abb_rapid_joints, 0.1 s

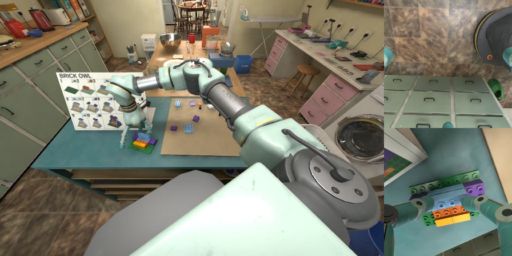R joints 90 12 -101 75 -114 96 36, 551 -35 934, -4 0 -100, -100 5 4, 95, tips 0 -28 147, 24 14 147, -95 55 130. L joints 105 80 -85 117 -128 134 -101, 359 429 1095, 0 0 -100, 0 -100 0, 142, tips 0 82 147, 71 -41 147, -71 -41 147. Torso joints 402. Base. Head -32 50. Camera 91 -38 1432, 54 -34 -77, -53 -85 0
T_ROB_R: MoveAbsJ [90.4,12.3,-101.2,75.2,-113.8,96.2,36.0], vmax, fine, tool0;
T_ROB_R: g_MoveTo 94.8;
T_ROB_R: Set_thumb [0.0,-28.5,146.8];
T_ROB_R: Set_index [24.2,14.5,146.8];
T_ROB_R: Set_middle [-94.8,54.9,129.5];
T_ROB_L: MoveAbsJ [104.9,80.1,-85.3,117.4,-128.4,134.1,-100.8], vmax, fine, tool0;
T_ROB_L: g_MoveTo 142.1;
T_ROB_L: Set_thumb [0.0,82.0,146.6];
T_ROB_L: Set_index [71.1,-41.1,146.5];
T_ROB_L: Set_middle [-71.1,-41.0,146.5];
Set_torso [401.5];
Set_base [0.0,0.0,0.0];
Set_head [-31.9,50.0];

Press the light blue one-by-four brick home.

T_ROB_R: MoveAbsJ [91.3,12.7,-102.4,77.7,-114.1,94.3,27.7], vmax, fine, tool0;
T_ROB_R: g_MoveTo 95.2;
T_ROB_R: Set_thumb [0.0,-28.4,146.9];
T_ROB_R: Set_index [24.1,14.9,146.8];
T_ROB_R: Set_middle [-95.0,55.1,129.3];
Set_base [0.0,0.1,0.0];
Set_head [-31.8,50.0];
